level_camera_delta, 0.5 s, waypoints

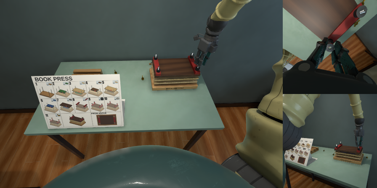R 348 513 647, 1 100 0, 87 -1 49, 22. Head -14 52. Camera 722, 0 78 62, 100 0 0

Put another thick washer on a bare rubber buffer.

R500504502500500500478
